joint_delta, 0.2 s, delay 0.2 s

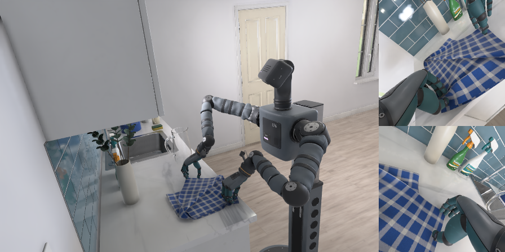R joints -63 136 38 119 -129 65 -60, 453 -224 29, 1 1 -100, 86 -51 0, 48, tips 15 16 124, 21 78 125, 4 78 125, -12 79 121, -28 81 109. L joints 64 32 -91 134 20 -94 88, 364 22 19, 10 -1 -100, -98 17 -10, 9, tips 15 -31 124, 21 -55 125, 4 -56 126, -13 -50 121, -27 -52 109. Torso joints 769. Camera 752 790 673, -29 -90 -32, -93 34 -13

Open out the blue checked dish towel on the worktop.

R485504497497485497513499t500500500i500499500m500500499r500500500l500500500 L499500498498500501500499t500500500i500500500m500501500r500499500l500500500
